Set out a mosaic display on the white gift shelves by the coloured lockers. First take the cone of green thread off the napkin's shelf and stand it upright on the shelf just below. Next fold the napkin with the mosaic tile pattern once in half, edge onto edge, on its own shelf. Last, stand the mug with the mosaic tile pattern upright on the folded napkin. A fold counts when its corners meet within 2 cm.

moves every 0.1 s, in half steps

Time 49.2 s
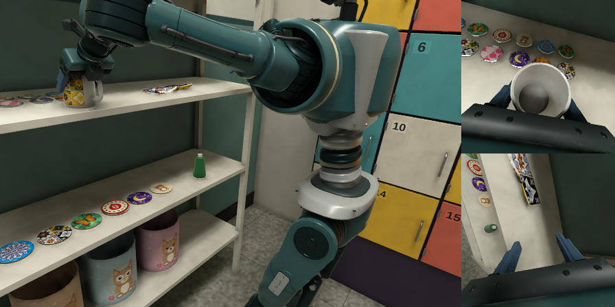C522 R497527559425560528451421537070e611487562 L398542453444572542560500580078e463496364

L500500500500500500490
L500500500500500500490
L500498500500500500490
L500490500
L500476500
L500458500
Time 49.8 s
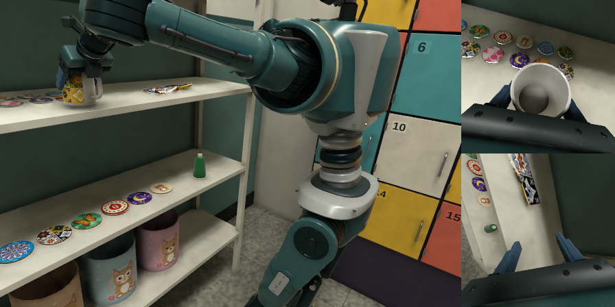C522 R497527559425560528450421537070e611487562 L398540453445572542560500580078e463496364

L500448500
L503454501
L503466501
L500482500
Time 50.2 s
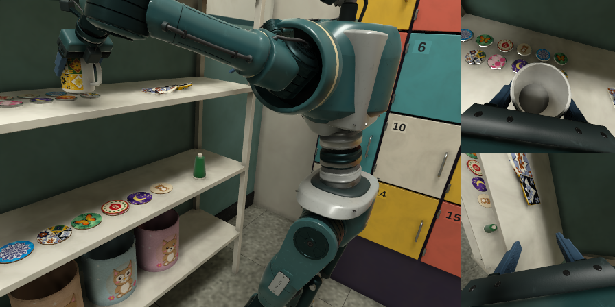C522 R497527559425560528451421537070e611487562 L398531453444572542560500580078e464493364

L500492500
hold
hold
L510498515
L518498533500502500500
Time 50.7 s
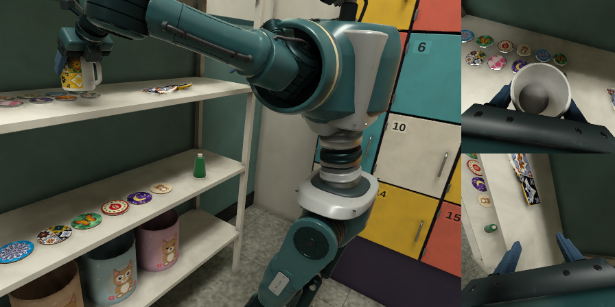C522 R497527559425560528450421537070e611487562 L398531454444572542560500580078e463493365

L531498561500504500500e489476540
L542496582500506500500e487470555
L550494596500508500500e486470568
L552496599500508500500e486472572
